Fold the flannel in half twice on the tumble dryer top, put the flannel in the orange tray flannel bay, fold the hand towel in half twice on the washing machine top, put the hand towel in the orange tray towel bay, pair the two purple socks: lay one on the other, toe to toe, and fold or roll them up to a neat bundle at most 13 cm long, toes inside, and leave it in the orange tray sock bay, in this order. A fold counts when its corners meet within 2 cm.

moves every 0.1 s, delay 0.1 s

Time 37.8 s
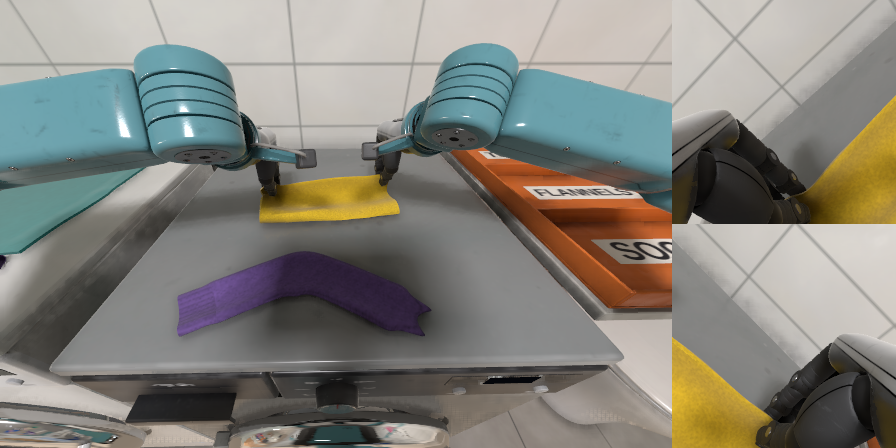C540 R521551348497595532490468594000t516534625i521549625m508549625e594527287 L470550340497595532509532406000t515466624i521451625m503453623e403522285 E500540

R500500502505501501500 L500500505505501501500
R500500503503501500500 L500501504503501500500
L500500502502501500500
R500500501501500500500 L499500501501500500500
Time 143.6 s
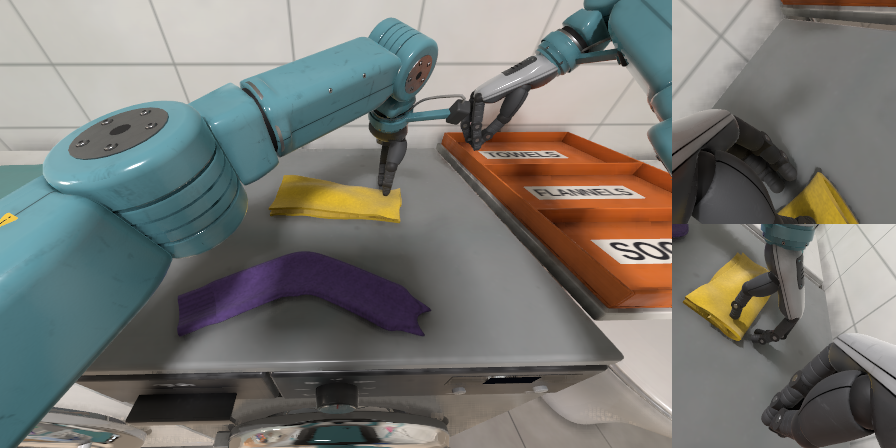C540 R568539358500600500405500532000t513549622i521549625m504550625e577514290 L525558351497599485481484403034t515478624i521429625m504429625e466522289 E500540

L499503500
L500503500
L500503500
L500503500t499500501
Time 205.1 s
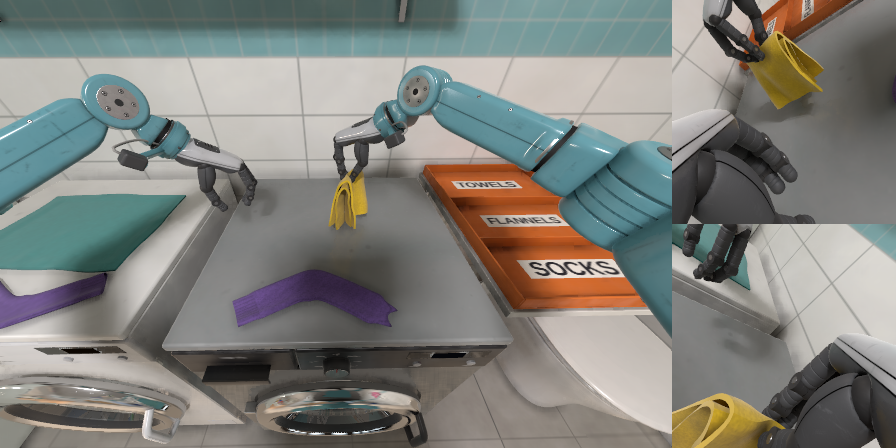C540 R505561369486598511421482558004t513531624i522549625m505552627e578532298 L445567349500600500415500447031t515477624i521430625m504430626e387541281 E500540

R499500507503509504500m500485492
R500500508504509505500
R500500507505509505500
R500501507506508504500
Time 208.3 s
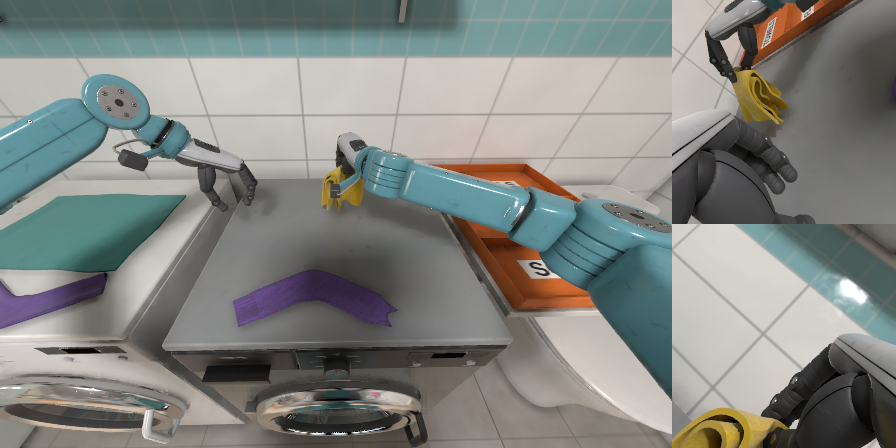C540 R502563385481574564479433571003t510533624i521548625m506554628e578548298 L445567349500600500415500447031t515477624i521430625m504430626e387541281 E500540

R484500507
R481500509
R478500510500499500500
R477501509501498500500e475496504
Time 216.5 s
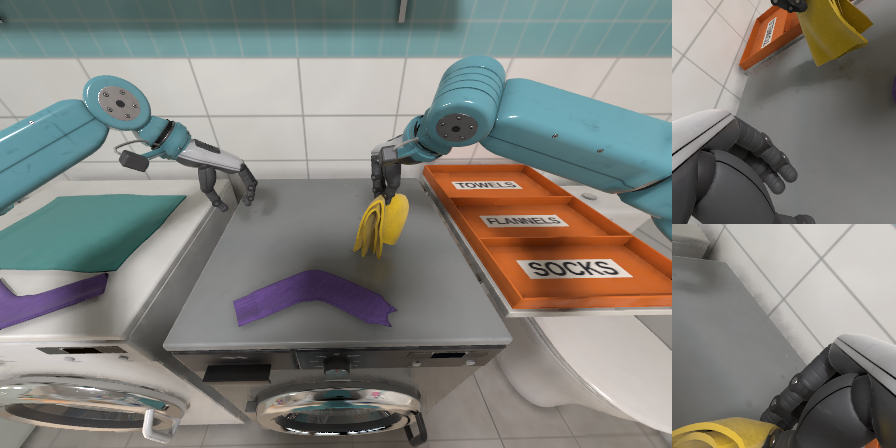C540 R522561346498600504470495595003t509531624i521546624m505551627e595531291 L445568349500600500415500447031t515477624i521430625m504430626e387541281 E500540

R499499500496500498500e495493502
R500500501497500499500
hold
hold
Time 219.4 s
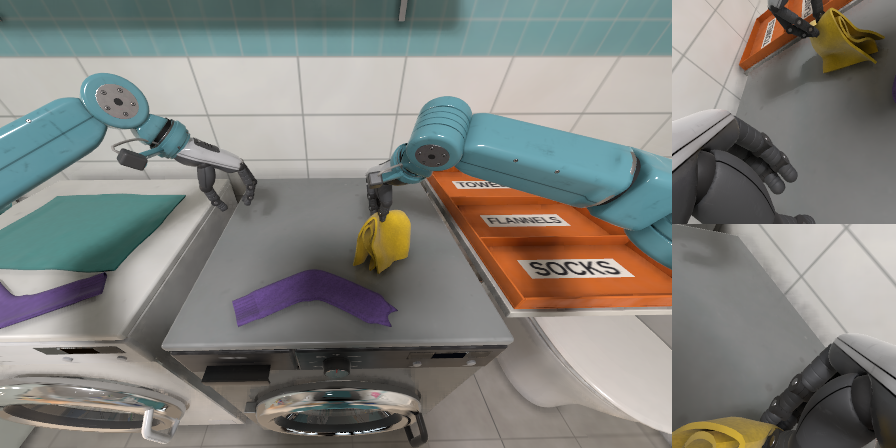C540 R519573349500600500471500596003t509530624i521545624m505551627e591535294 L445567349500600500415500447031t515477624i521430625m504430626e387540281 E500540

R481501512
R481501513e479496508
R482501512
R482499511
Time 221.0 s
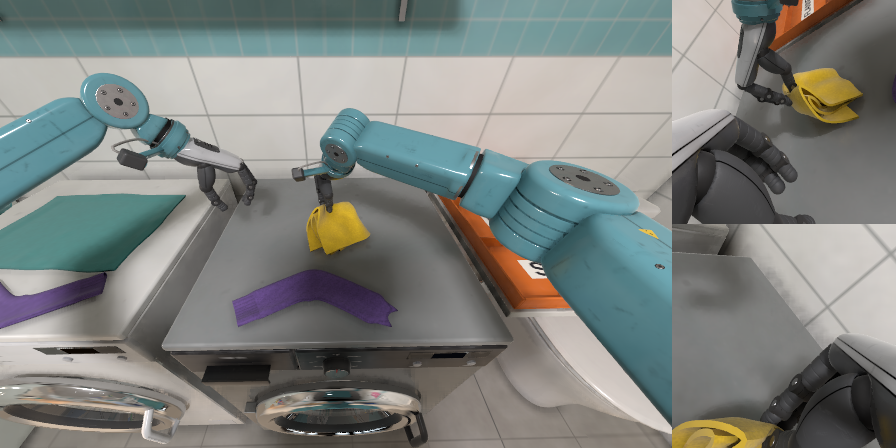C540 R492582366500600500471500596003t509530624i521545624m505551627e559539301 L445567349500600500415500447031t515477624i521430625m504430626e387540281 E500540

R497503502
hold
hold
hold
R501498499 L501500499501502500500t500506500i500494500m500494500
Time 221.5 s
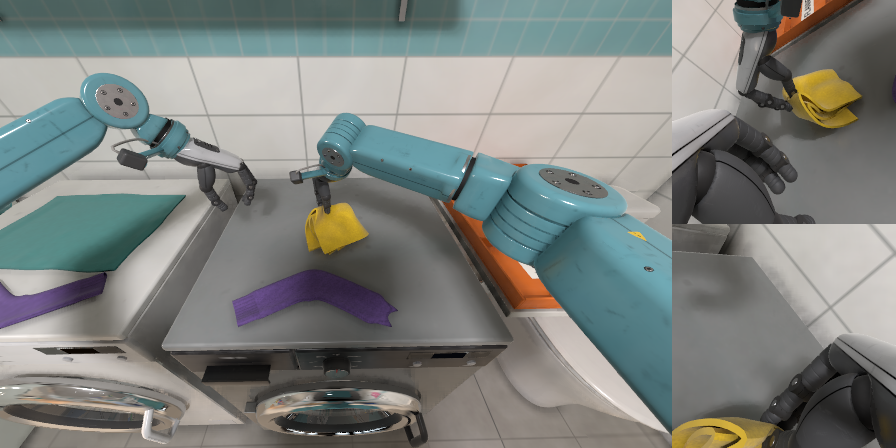C540 R491582367500600500471500596003t509530624i521545624m505551627e558539301 L445567349500600500415500447031t515477624i521430625m504430626e387540281 E500540

R502497499500499500500 L502500497502503501500
R504494498500498500500 L503499495503505501500
R506492496500498500500 L505499494505508501500
R507491495500497500500 L507500493506510502500m500499500
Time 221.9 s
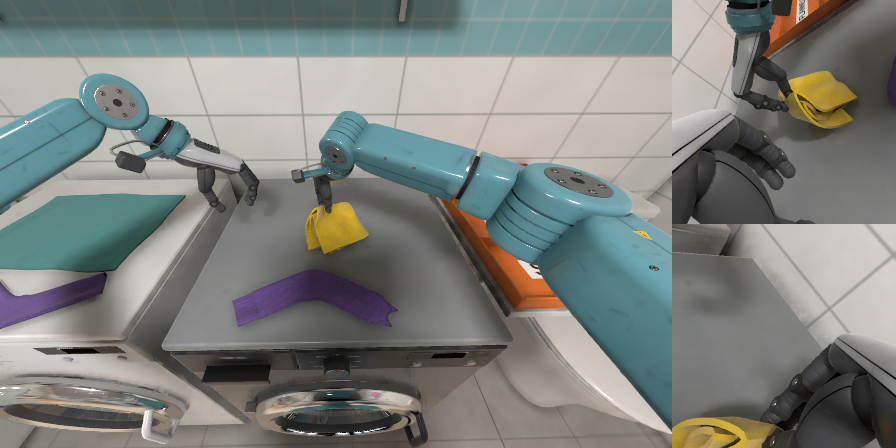C540 R492581366500600500470500595003t509530624i521545624m505551627e560538301 L446567347499600503412501452042t515482624i521424625m504425626e386541280 E500540

R507490495499497500500e511492499 L507501491507511502500
R507489495499496500500 L508500491507511502500
R508489495500496500500 L509499491507511502500
R508490495500496500500 L510499491507511502500
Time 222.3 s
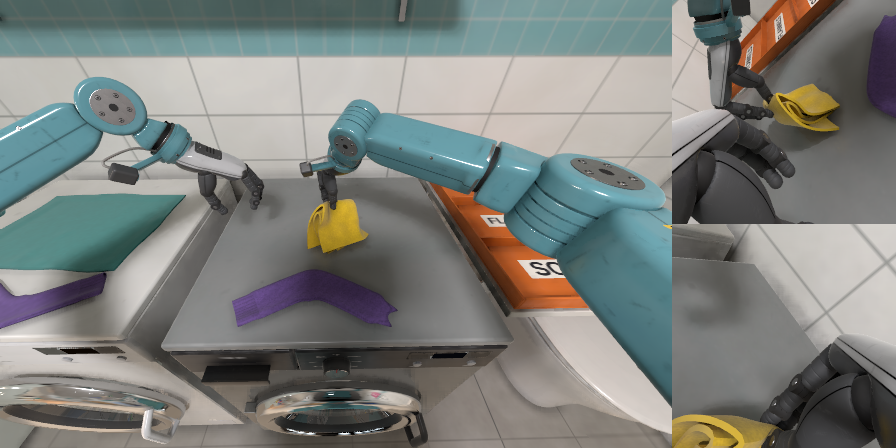C540 R495576364500600500465500594003t509530624i521545624m505551627e565535301 L450567344497599514406502467043t515482624i521424625m504424626e385542279 E500540

R509490496499496500500 L510500491507511502500
R509489496499496500500 L509501492507511502500
R509489496500496500500 L509501492507511502500
R508491497500496500500 L510500491507511502500
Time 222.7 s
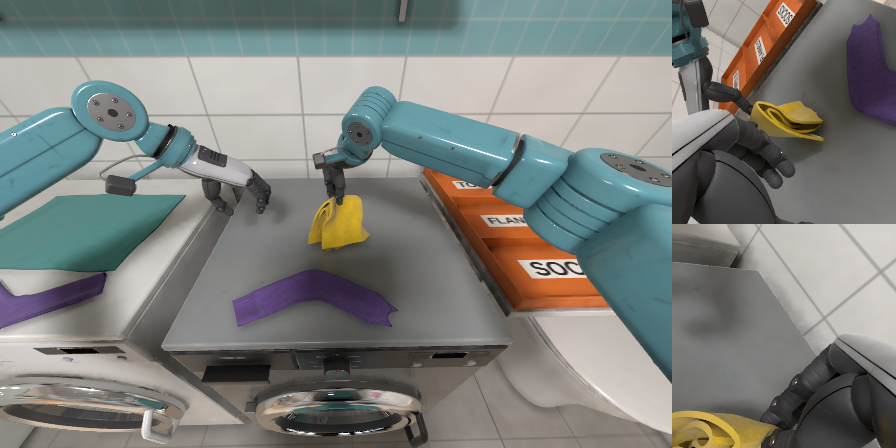C540 R499572362500600500460500591003t510530624i521545624m505551627e570534300 L454566341497597525401502483043t515482624i521424625m504424626e385543279 E500540

R506492498500495500500 L511499491507511502500
R505492498499495499500 L511500492507511501500e499499498
R506492499500495499500 L511501492508511500500
R506492498500495500500 L510502492508510499500
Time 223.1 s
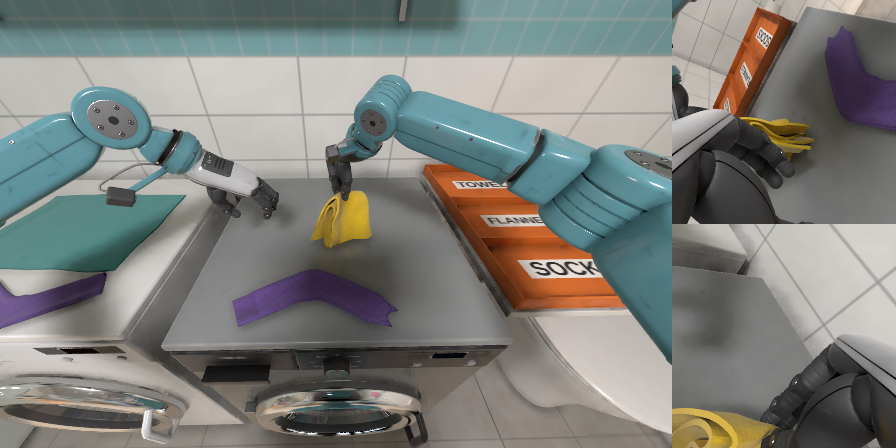C540 R501568361500600500453501588003t510530625i521545624m505551627e573533299 L458567338500593536400500499043t515482624i521424625m504424626e384544278 E500540

R506494498500495500500 L510504492508510498500
R505494498499495500500 L511504492508510497500
R505493498500495500500 L512505491508510498500
R506493498500495500500 L513506490508510498500
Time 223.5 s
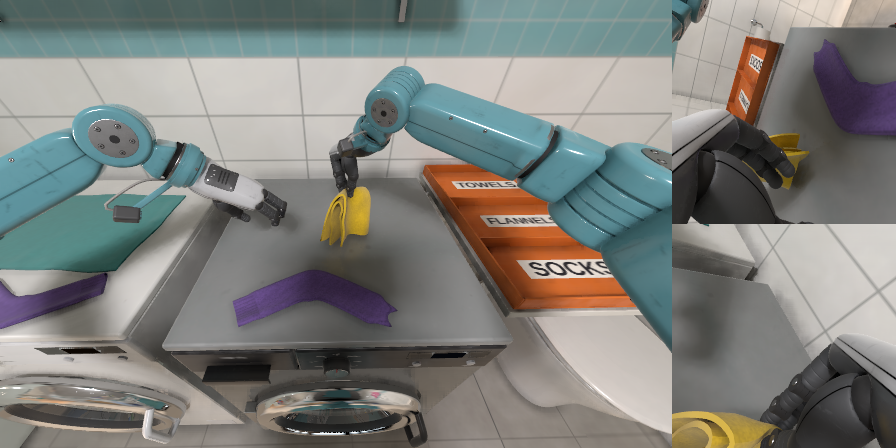C540 R504566360500600500447500585003t510530625i521546624m505551627e575533299 L463568335509588546401502514043t515482624i521424625m504424626e383547276 E500540

R505494499500495500500 L513506490508510498500
R505495499500495500500 L513506491508510498500
R505495499500494500500 L513507491509510498500
R505495499500495500500 L514508491509511498500
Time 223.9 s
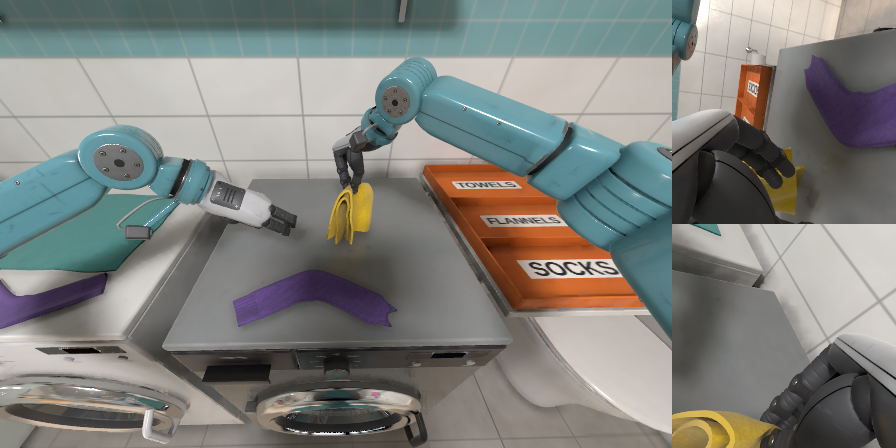C540 R506563360500600500441500581003t510530625i521546624m504551627e577532298 L469570331519582555404502529043t515482624i521424625m504424626e382550275 E500540

R504495500499495500500 L514509491508510498500
R503496500499495500500 L514508493507509498500
R503497500500496500500 L512507494506508498500
R502498500500497500500 L509505496505506498500
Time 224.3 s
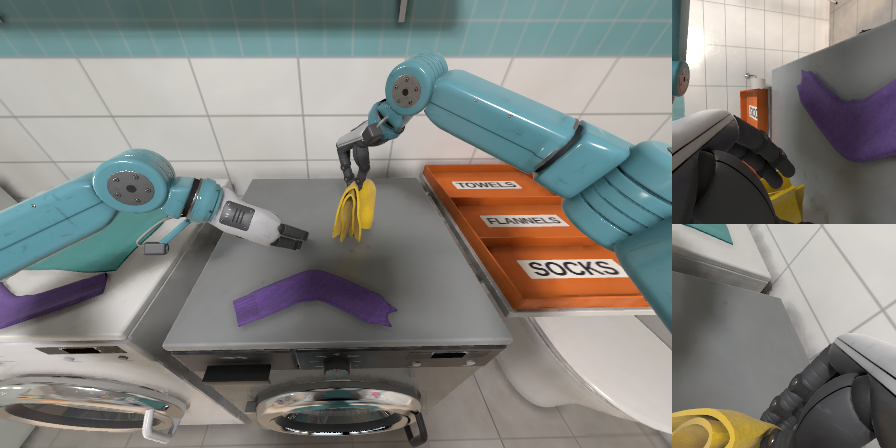C540 R508561360500600499435500576003t511530625i521546624m504551627e578532298 L475574328529574561409501542043t515482624i521424625m504424626e383554275 E500540

R501499500500498500500 L506503497504504499500
L503502498502503500500
hold
hold
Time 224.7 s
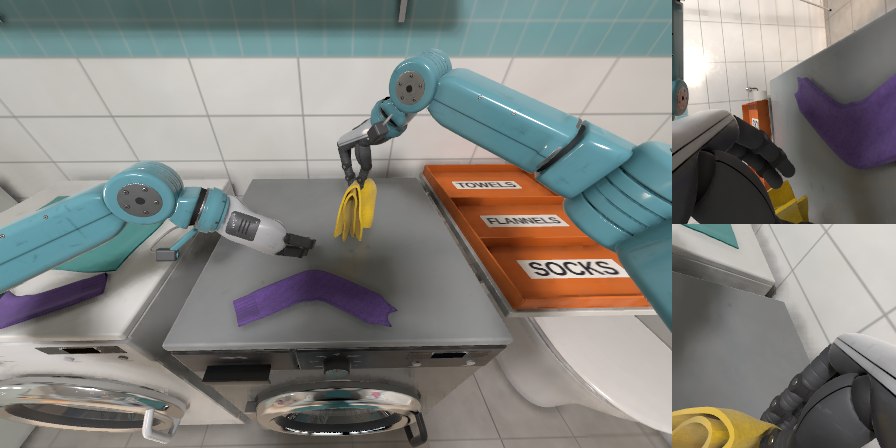C540 R508561360500600500433500575003t511530625i521546624m504551627e578532298 L478575327533571562412500548043t515482624i521424625m504424626e383555275 E500540

hold
hold
hold
hold
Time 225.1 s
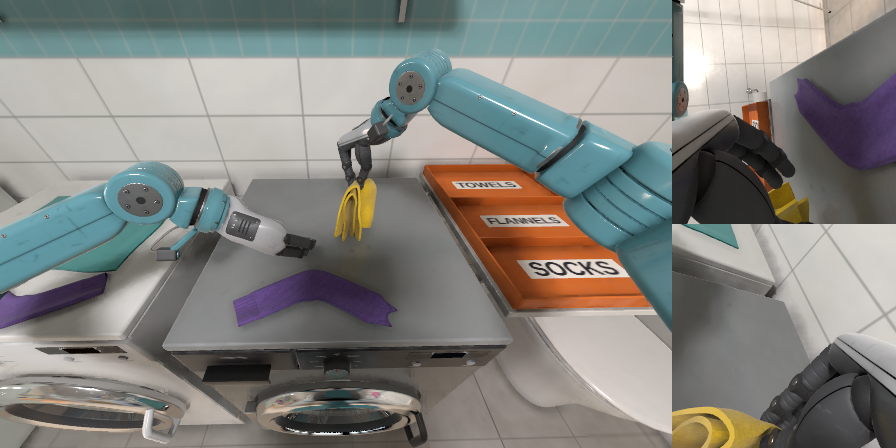C540 R508561360500600500434500575003t511530625i521546624m504551627e578532298 L478575327533571562412500548043t515482624i521424625m504424626e383555275 E500540

hold
hold
hold
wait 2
L502501500500498500500
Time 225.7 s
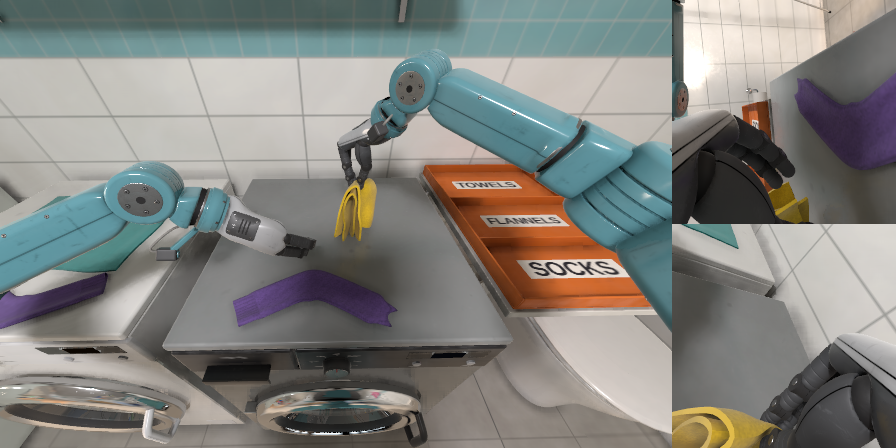C540 R508561360500600500434500575003t511530625i521546624m504551627e578532298 L478575327533571562412500548043t515482624i521424625m504424626e383555275 E500540

L504502500500497500500
L508503501501495500500
L511504502501493499500
L514505503501492499500e507499508
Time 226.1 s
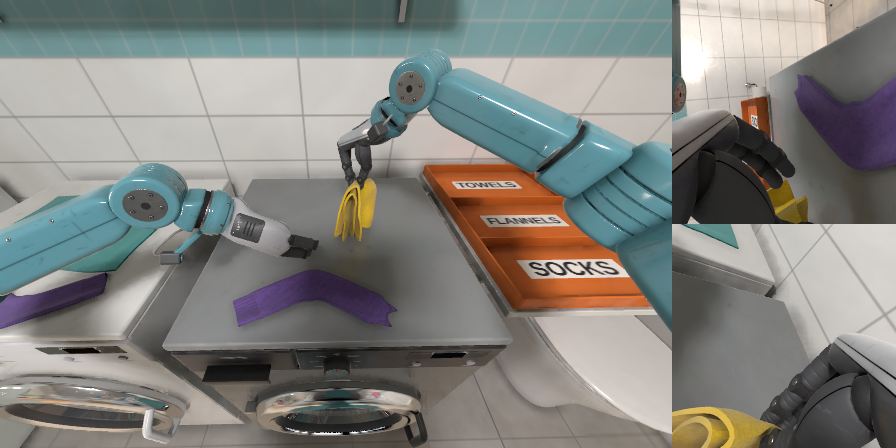C540 R508561360500600500434500575003t511530625i521546624m504551627e578532298 L480576327530570564409499542043t515482624i521424625m504424626e384556276 E500540

L517506504502491499500
L518507506502490500500
L519508506502490499500
L520508507502491499500
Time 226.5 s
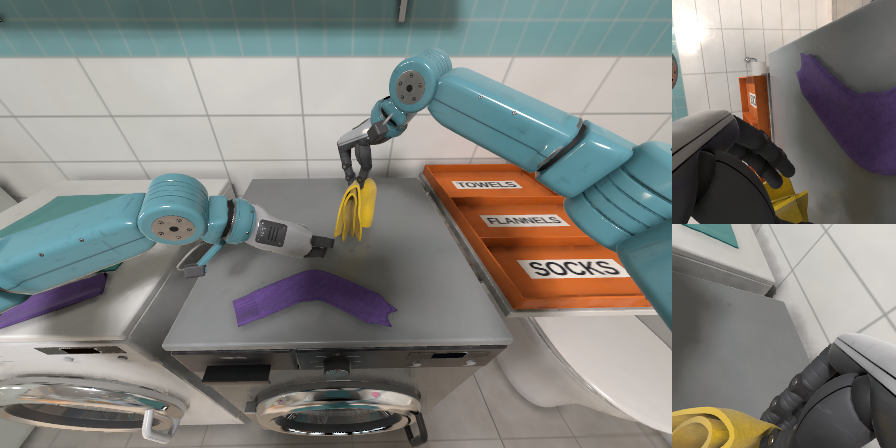C540 R508561360500600500434500575003t511530625i521546624m504551627e578532298 L487578330521569569404499530043t515482624i521424625m504424626e390557281 E500540

L521508507502491499500
L520507508501494500500
L518506507
L513504506
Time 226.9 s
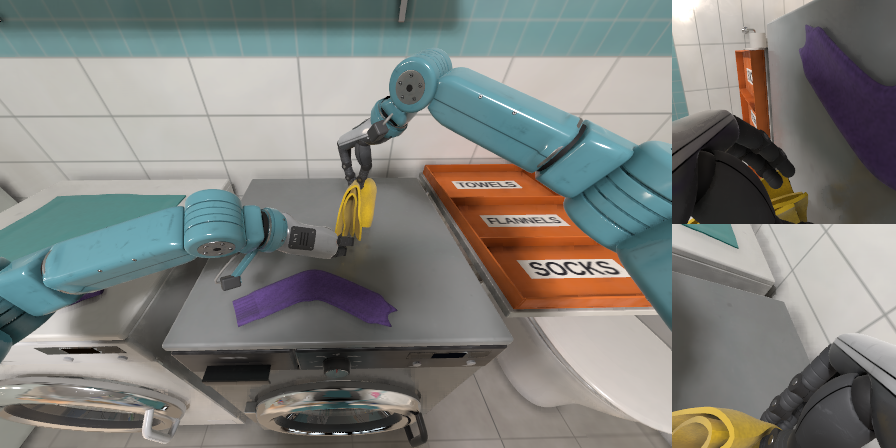C540 R508561360500600500434500575003t511530625i521546624m504551627e578532298 L495581333514567572402500520043t515482624i521424625m504424626e398561286 E500540

L508503504
L504501503
hold
L500500500
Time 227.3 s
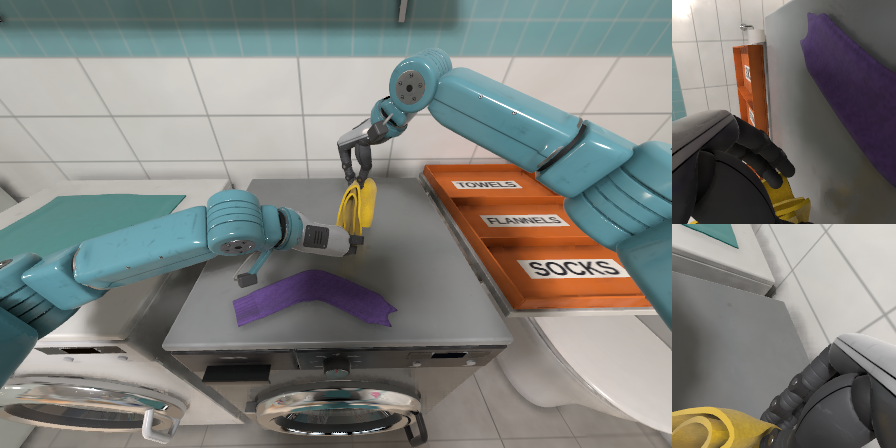C540 R508561360500600500434500575003t511530625i521546624m504551627e578532298 L498582335514567573402500520043t515482624i521424625m504424626e401562288 E500540

hold
hold
L500500502
L501500505
L502501509
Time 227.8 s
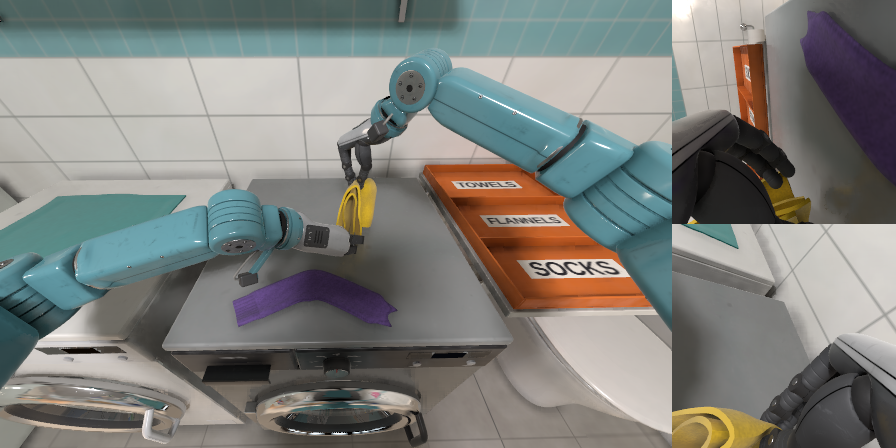C540 R508561360500600500434500575003t511530625i521546624m504551627e578532298 L499582335514567573402500520043t515482624i521424625m504424626e401562288 E500540

L502501512500499499500
L502501513
L502500513
L502500513
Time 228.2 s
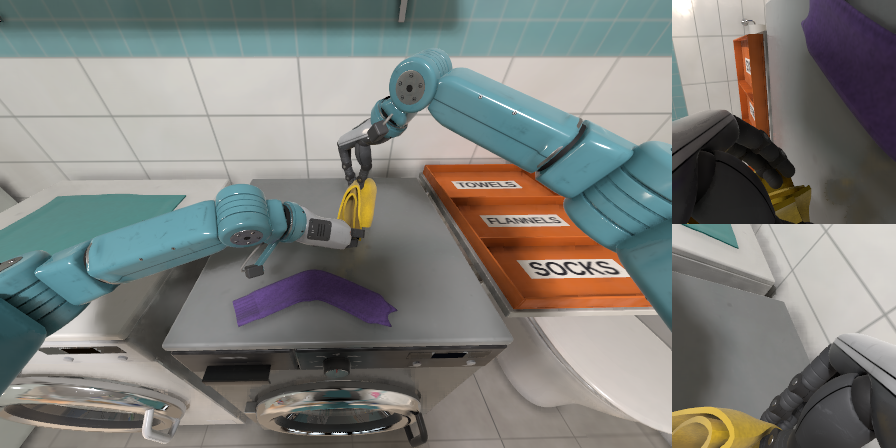C540 R508561360500600500434500575003t511530625i521546624m504551627e578532298 L499583341514567573402500519043t515482624i521424625m504424626e403562289 E500540

L502500513
L502500513501500500500
L502499513
L501500510
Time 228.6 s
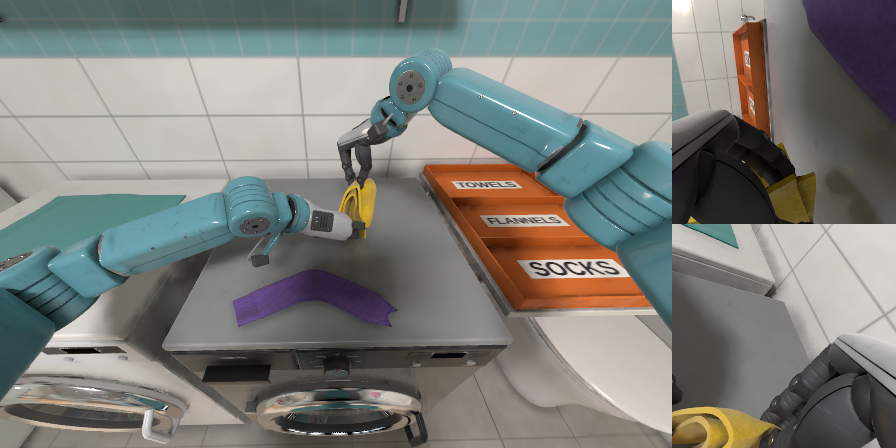C540 R508561360500600500434500575003t511530625i521546624m504551627e578532298 L500583346514567573402500519043t515482624i521424625m504424626e405561291 E500540

L501500507
hold
hold
L500500500
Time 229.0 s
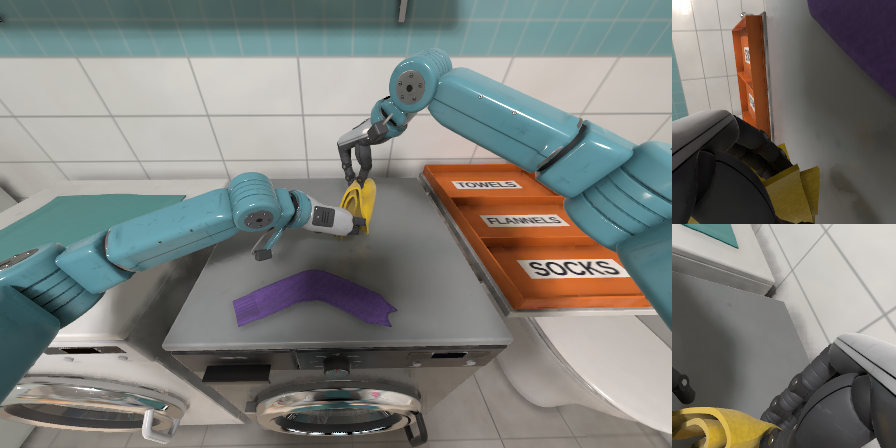C540 R508561360500600500434500575003t511530625i521546624m504551627e578532298 L501583348514567573402500519043t515482624i521424625m504424626e406561291 E500540

hold
hold
L501500500t500496500i500505500m500505500
Lt500495500m500506500
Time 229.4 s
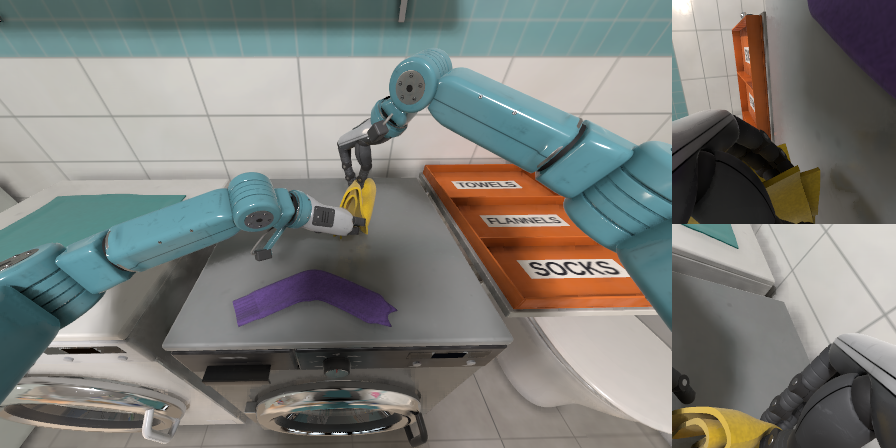C540 R508561360500600500434500575003t511530625i521546624m504551627e578532298 L501583348514567573402500519042t515482624i521425625m504425626e406561291 E500540

L502500501i500505500
L502500501499500501500t500496500i500505500m500506500
Lt500497500i500505500m500506500
Lt500497500i500505500m500506500
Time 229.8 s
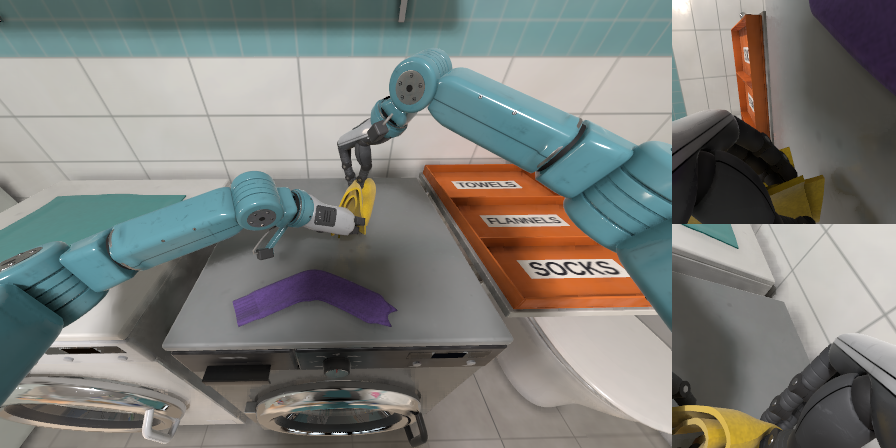C540 R508561360500600500434500575003t511530625i521546624m504551627e578532298 L501583348514567573402500519030t515477624i521432625m504432626e407560292 E500540

Lt500496500i500505500m500506500
Lt500496500i500505500m500506500
Lt500496500i500505500m500506500
Lt500496500i500506500m500506499
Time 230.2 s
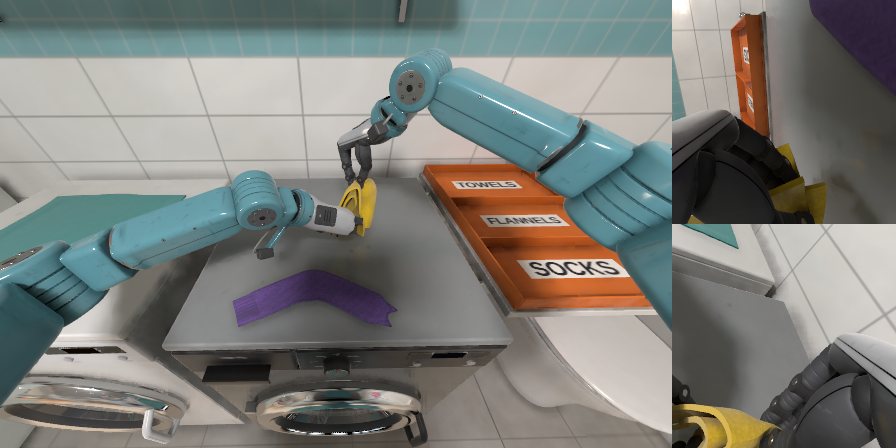C540 R508561360500600500434500575003t511530625i521546624m504551627e578532298 L501583348514567573402500519019t515473624i521438626m504440626e407560292 E500540

Lt500496500i500506500m500506499
Lt500496500i500506500m500506500
Lt500496500i500506500
Lt500495500i500506500m500505500
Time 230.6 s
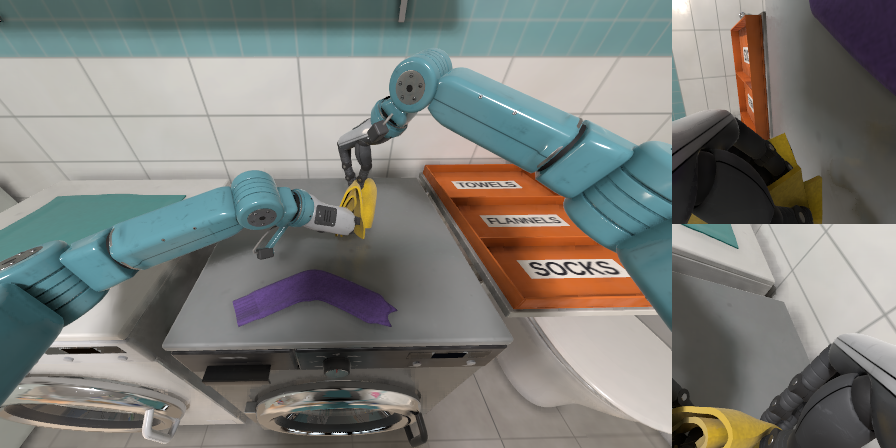C540 R508561360500600500434500575003t511530625i521546624m504551627e578532298 L501583348514567573402500519008t515469624i521445626m504446626e407560292 E500540

Lt500495500i500506499m500506499
Lt500494500i500507499
Lt500493499i500506498m500505499
Lt500490497i499506498m500504498
Lt502477492i498515494m501509496
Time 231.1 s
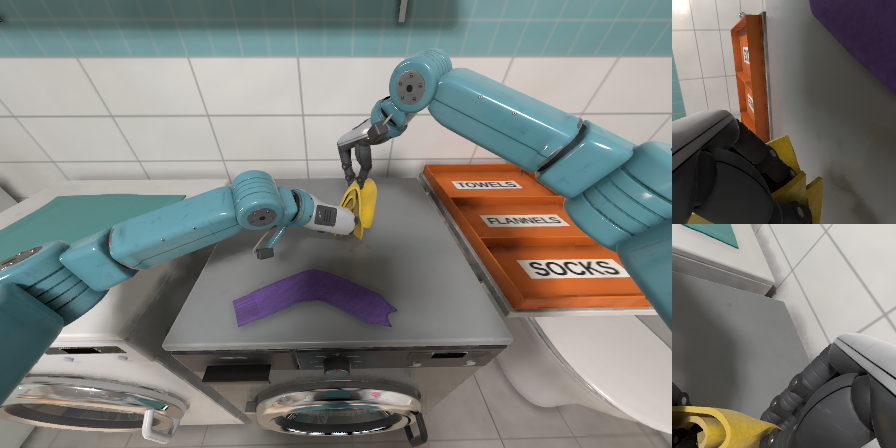C540 R508561360500600500434500575003t511530625i521546624m504551627e578532298 L501583348514567573402500519004t515467625i521448626m504449627e407560292 E500540

Lt504466485i497522489m501513493
Lt504464483i498524488m501514492
hold
Lt504464483
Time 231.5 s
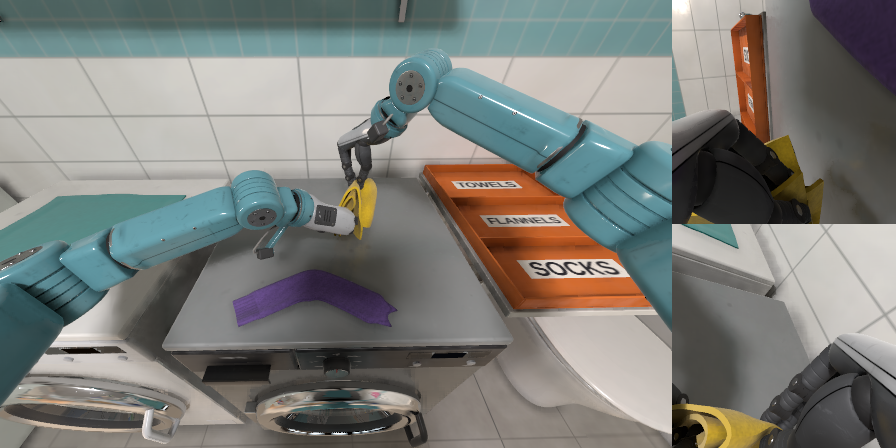C540 R508561360500600500434500575003t511530625i521546624m504551627e578532298 L501583348514567573402500519001t515466625i521451625m506449626e407560292 E500540

hold
hold
R500501499500499500500 L497500501501502502500
R500502499500498500500 L493500503501504504500
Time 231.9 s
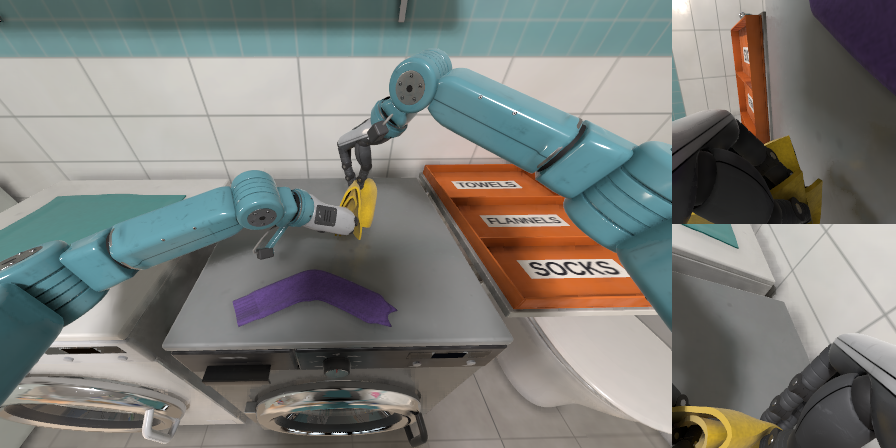C540 R508561360500600500433500574003t511530625i521546624m504551627e578532298 L501583349514567573402499520001t515466625i521451625m506449626e407560292 E500540

R500504500500497500500 L487499505502507506500
R500506500500497500500 L484499505502509508500
R500508500500496500500 L481498505502510511500
R499509500500495500500 L479498506502511513500
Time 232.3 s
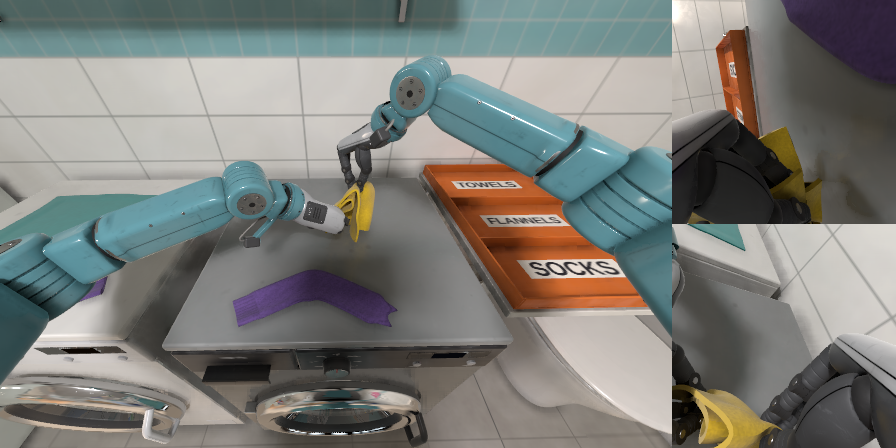C540 R508564360500600500430500571003t511530625i521546624m504551627e579534298 L495582351515567573406486531001t515466625i521451625m506449626e404555291 E500540

R497510501500494500500 L479496506503512513500
R493510502500494500500i497479488 L479496505503512513500
R488509503500494500500 L476496505502511513500e496485500
R483510504500493500500 L473496507502511513500
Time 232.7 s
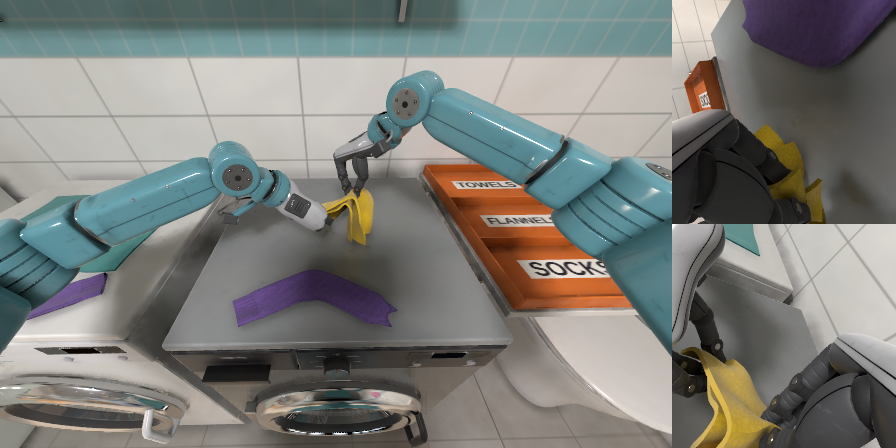C540 R505568360500600500424500565003t512530625i521547625m504551627e576537299 L485580353515566573417468546001t516465625i521451625m506449626e402550291 E500540

R479510505500492500500 L470497508502511513500
R477511505500492499500 L470498508502511513500
R476513505500492499500 L470500508502511512500
R476516505500491500500 L470504508502510511500
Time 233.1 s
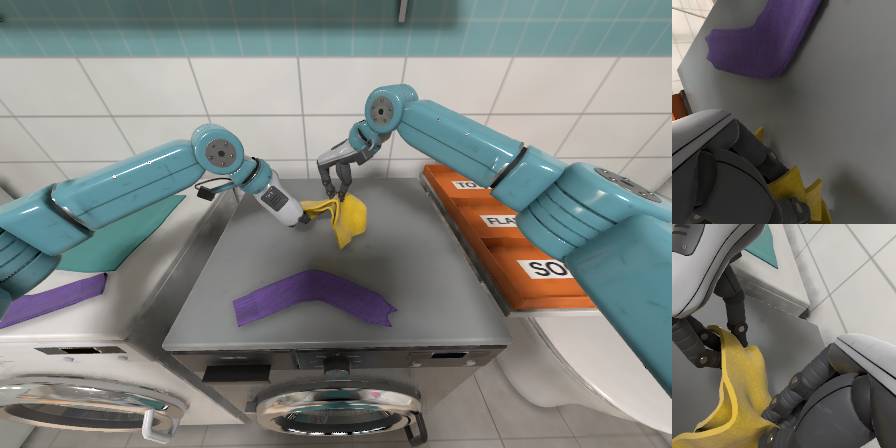C540 R495573362500600500417500556004t512530625i521548625m504551626e565539301 L473580356515567573434452558001t516465625i521451625m506448627e400546291 E500540

R477519506500491500500 L472507507502509510500
R479522506501492499500 L475508506502508510500
R481524505501492499500 L478510505502507509500
R483525504500492500500e472504497 L481512504502507509500
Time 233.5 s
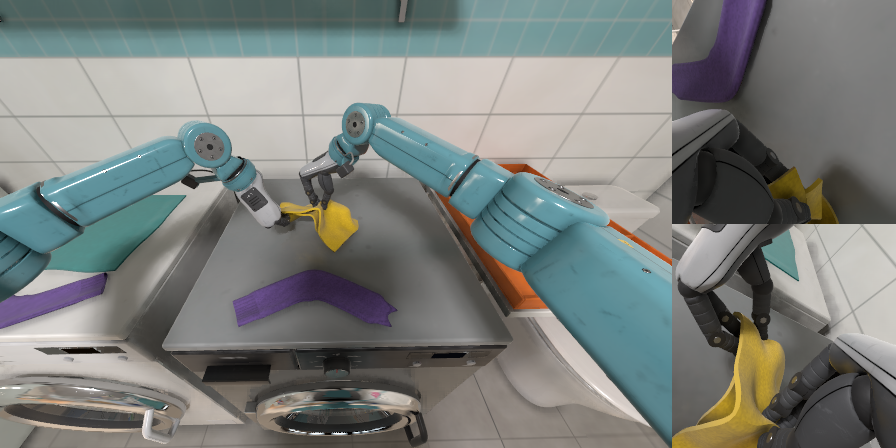C540 R486581365500600500411500545004t513530625i521549625m504550626e552543301 L463583358516567573449443564001t516465625i521451625m506448627e399546290 E500540

R487525503500493500500 L484513503502506508500e497498498
R492523503500494499500 L488512503502505507500i498523488
R496520502500495499500 L493509502502504505500
R499515501e491501498 L496507501501503504500
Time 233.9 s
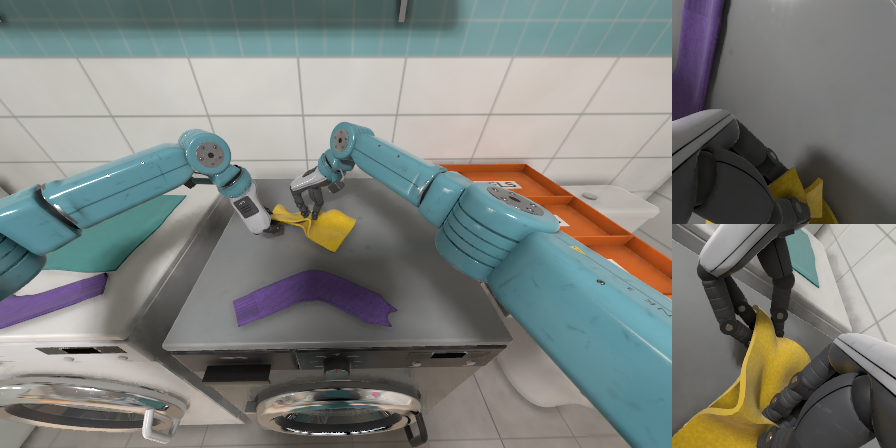C540 R480590365499600499407499537004t514530625i521549625m504550626e541544299 L458589359515567573461437567001t515465625i521451625m506448627e398546290 E500540

R502509501501499499500
L499500500m499516491
hold
hold
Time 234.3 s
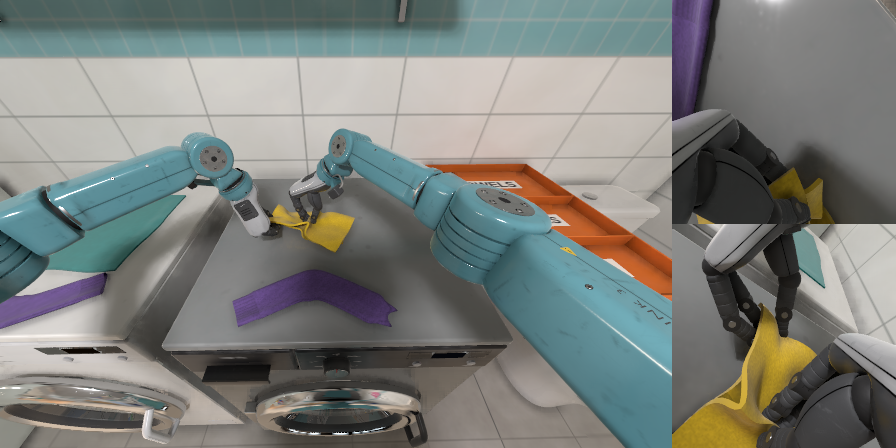C540 R480591366499600500407499536004t514530625i521549625m504550626e542544299 L458589359515567573463436567001t515465625i521451625m505448627e399546290 E500540

hold
hold
R503503501
R503505501
hold
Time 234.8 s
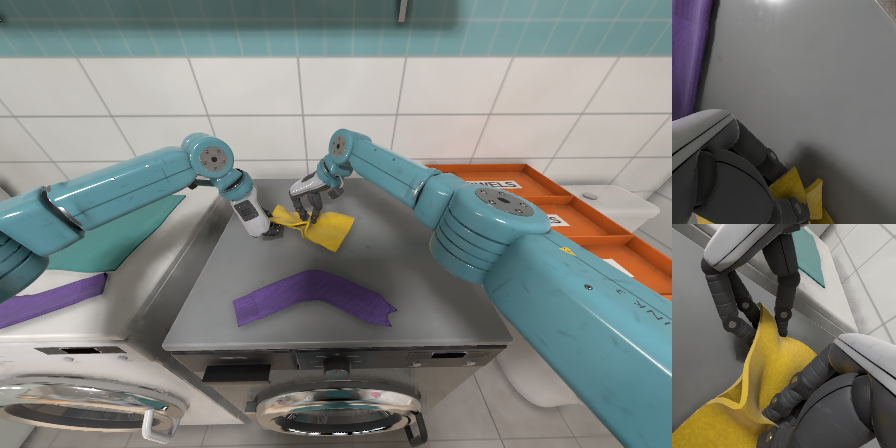C540 R480592366499600500407499536004t514530625i521549625m504550626e541544299 L458590359515567573463436567001t515465625i521451625m504448627e399546290 E500540

hold
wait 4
Rt505534486i497480489m501489493
Rt503516495i499499498m500505498
Rt501491500i500524502m498526501
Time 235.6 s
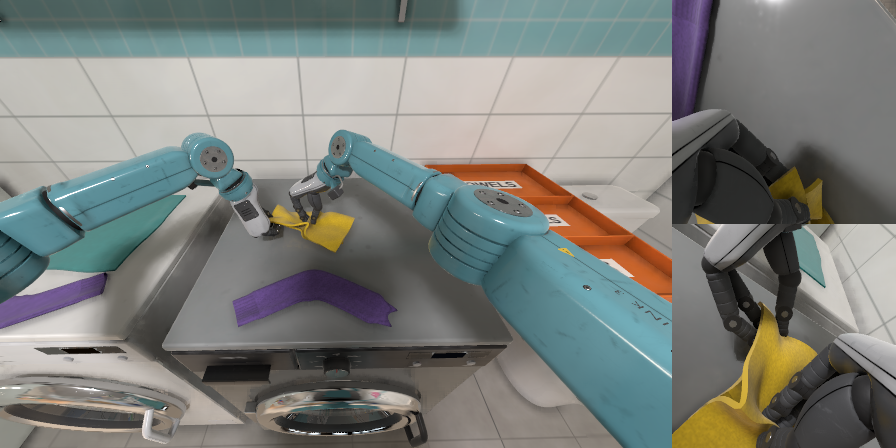C540 R480592366499600500407499536005t515530625i522551626m508551626e541544299 L458590359515567573463436567001t515465625i521451625m504448627e399546290 E500540

R503502500t500480500i500528501m497528500
Rt501475500i499528498m498526499
R501501500t500484499i499522496
Rt500494499i499515496 Lt504464483
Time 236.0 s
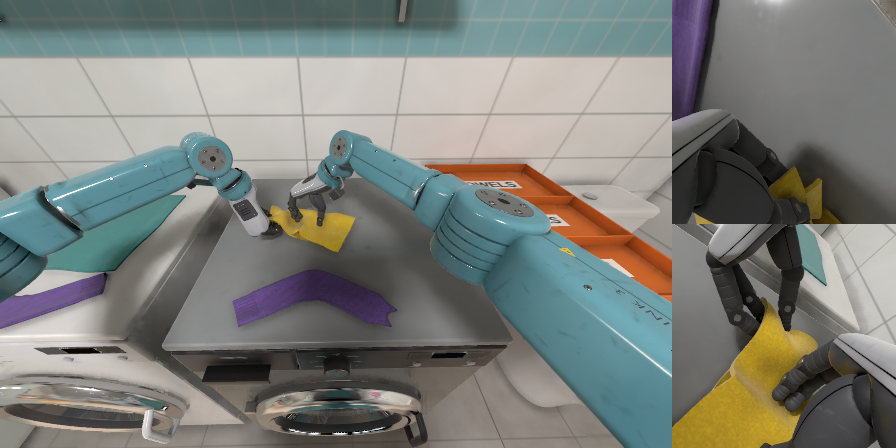C540 R481592366500600500407500536056t515511625i521582625m504581625e542544299 L457589359515567573463436567000t515465625i521451625m504449627e398546290 E500540

Ri499510497m500502500
Rt500501500i500504499
Ri500496502
Ri501493503
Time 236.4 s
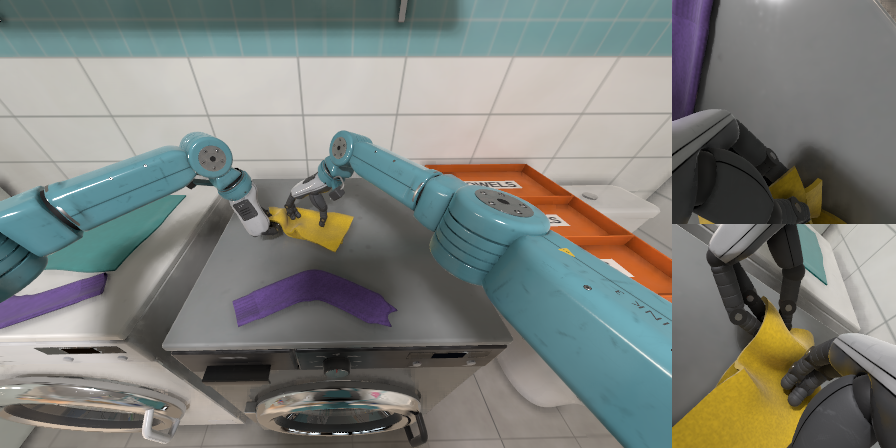C540 R481593366500600500407500536061t515511624i520590623m504583625e542544299 L458589359515567573463436567000t515465625i521451625m504449627e398546290 E500540

R500501500i501493502
Ri500495501
R500502500
R500502500i500497500
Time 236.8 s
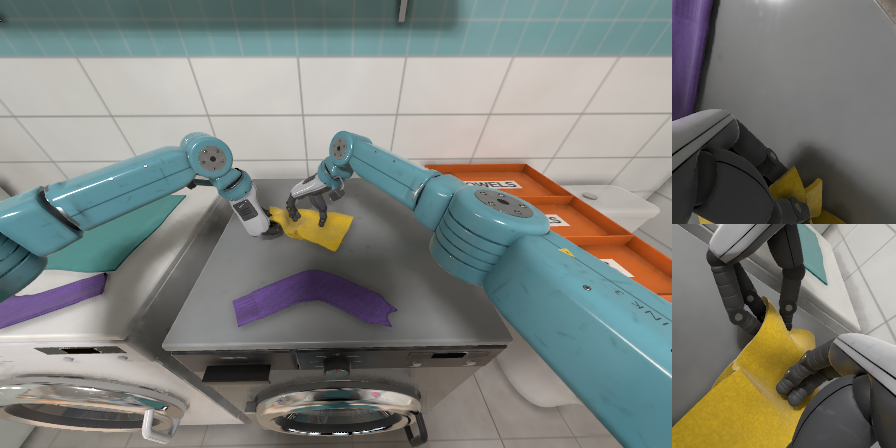C540 R481593366500600500407500536057t515511624i521584625m504583625e542545299 L458589359515567573463436567000t515465625i521451625m504449627e398546290 E500540

Ri500498500
hold
hold
R500502500
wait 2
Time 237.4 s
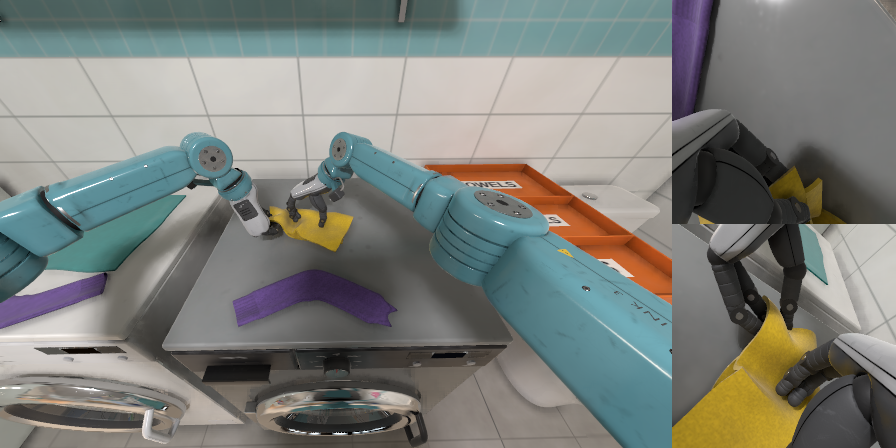C540 R481593366500600500407500536057t515511624i521583625m504583625e541545299 L458589359515567573463436567000t515465625i521451625m504449627e398546290 E500540

hold
Rt500500501i500498501m499500500 L496500501
L493500502
L492501502
Ri500498500 L493501502
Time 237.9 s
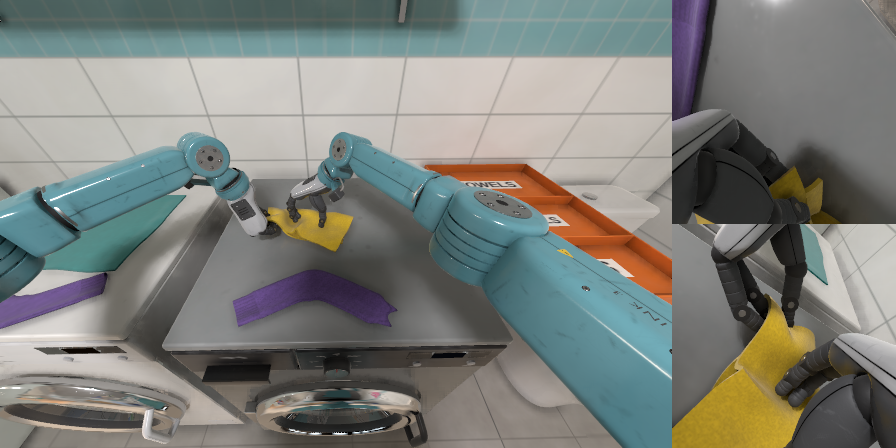C540 R481593366500600500407500536057t515511625i521583626m504583625e541545299 L456589360515567573463436567000t515465625i521451625m504449627e398546289 E500540

Rt500499500i500500499m500499500 L493500502
Rt500505499i500497499m501498500 L492500502
Rt501510499i500494500m501496500
Rt501514498i500491499m500495499
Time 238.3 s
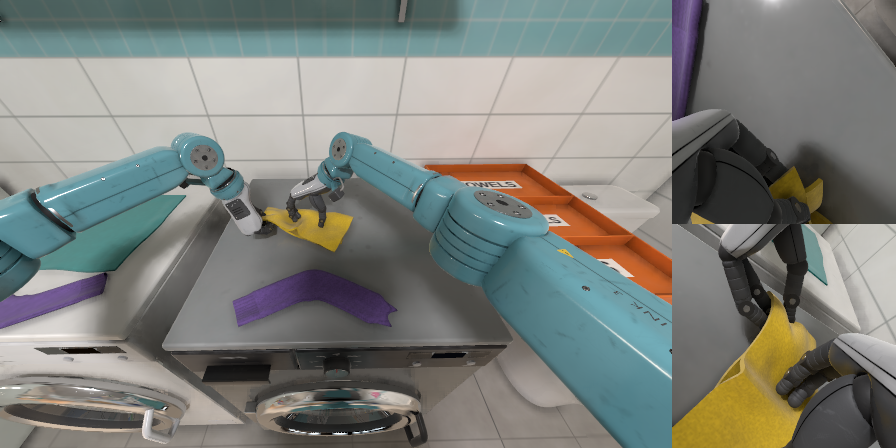C540 R481593366500600500407500536053t515514624i521583625m504581625e541545299 L453590361515567573463436567000t515465625i521451625m504449627e397546288 E500540

Rt501509499m500495499
Rt500504500m500496500
Rt500499500i500495500m500497500
hold
Rm500498500
